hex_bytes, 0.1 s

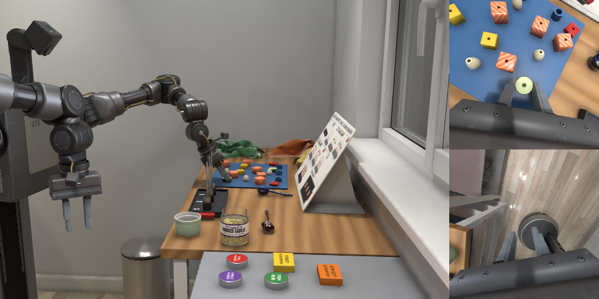R -348 409 1062, 0 100 0, -89 0 -46, 32. L 4 485 1749, 51 85 11, 21 0 -98, 34. Base. Camera 511, 0 21 98, 100 0 0

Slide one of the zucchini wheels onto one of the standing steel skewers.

800800800800800800B5082A8157AA7FB7FE80DBAC800800800
